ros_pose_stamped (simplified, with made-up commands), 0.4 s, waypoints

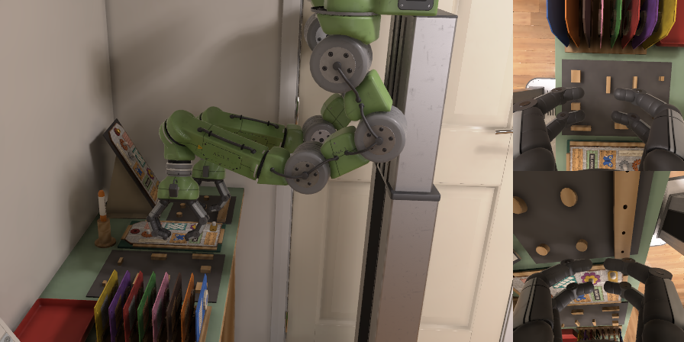R 394 -118 33, 3 26 -96, -100 10 0, 14, tips 19 -15 130, 18 15 131, -18 15 131, -18 -15 131. L 425 185 104, 0 31 -95, 100 0 0, 37, tips 18 27 130, 18 -26 131, -18 -26 131, -18 26 131. Base. Camera 214 1317 727, 3 -93 -37, -100 -4 2
right_pose: {position: {x: 0.3942, y: -0.1184, z: 0.0329}, orientation: {x: -0.666, y: 0.734, z: 0.089, w: 0.101}}
right_gripper: {position: 0.0138}
right_thumb: {thumb_x: 0.0186, thumb_y: -0.0150, thumb_z: 0.1304}
right_index: {index_x: 0.0184, index_y: 0.0148, index_z: 0.1307}
right_middle: {middle_x: -0.0184, middle_y: 0.0147, middle_z: 0.1308}
right_ring: {ring_x: -0.0184, ring_y: -0.0146, ring_z: 0.1306}
left_pose: {position: {x: 0.4249, y: 0.1855, z: 0.1040}, orientation: {x: -0.700, y: -0.697, z: -0.109, w: 0.110}}
left_gripper: {position: 0.0370}
left_thumb: {thumb_x: 0.0184, thumb_y: 0.0266, thumb_z: 0.1303}
left_index: {index_x: 0.0184, index_y: -0.0264, index_z: 0.1305}
left_middle: {middle_x: -0.0184, middle_y: -0.0264, middle_z: 0.1307}
left_ring: {ring_x: -0.0184, ring_y: 0.0264, ring_z: 0.1306}
base: {forward: 0.0000, left: 0.0000, turn_left: 0.000}

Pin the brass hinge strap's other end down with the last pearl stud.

right_pose: {position: {x: 0.3567, y: -0.2279, z: 0.0298}, orientation: {x: -0.695, y: 0.707, z: 0.092, w: 0.095}}
right_gripper: {position: 0.0141}
right_thumb: {thumb_x: 0.0186, thumb_y: -0.0151, thumb_z: 0.1303}
right_index: {index_x: 0.0184, index_y: 0.0142, index_z: 0.1315}
right_middle: {middle_x: -0.0184, middle_y: 0.0149, middle_z: 0.1307}
right_ring: {ring_x: -0.0184, ring_y: -0.0148, ring_z: 0.1305}
left_pose: {position: {x: 0.4251, y: 0.1855, z: 0.1040}, orientation: {x: -0.700, y: -0.697, z: -0.110, w: 0.110}}
left_gripper: {position: 0.0369}
left_thumb: {thumb_x: 0.0184, thumb_y: 0.0260, thumb_z: 0.1302}
left_index: {index_x: 0.0184, index_y: -0.0267, index_z: 0.1306}
left_middle: {middle_x: -0.0184, middle_y: -0.0270, middle_z: 0.1309}
left_ring: {ring_x: -0.0184, ring_y: 0.0269, ring_z: 0.1308}
base: {forward: 0.0001, left: 0.0000, turn_left: 0.000}
